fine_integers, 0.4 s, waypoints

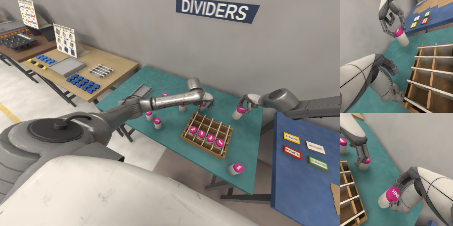R 706 -201 181, 1 0 -100, 90 43 1, 38, tips 14 23 134, 26 78 136, 6 77 135, -11 45 61. L 661 13 130, -1 0 -100, -67 75 1, 56, tips 13 -14 134, 25 -86 135, 7 -87 135, -11 -44 71. Base. Camera 125 29 735, 54 24 -81, 41 -91 0
70629,-20086,18133,16641,26520,133,3796,1403,2288,13402,2561,7750,13568,643,7659,13490,-1110,4506,6083,66076,1300,13020,11158,-29298,-54,5602,1267,-1450,13394,2541,-8631,13520,687,-8714,13537,-1100,-4358,7114,0,0,0

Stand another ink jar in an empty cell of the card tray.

60468,-16962,20133,14593,27891,11,2334,1504,4494,12894,2387,6457,13248,629,6647,13198,-1153,4657,6043,74296,3005,12420,10557,-29603,-61,5632,1261,-1425,13391,2523,-8660,13521,685,-8718,13534,-1101,-4356,7123,-42,-17,-11
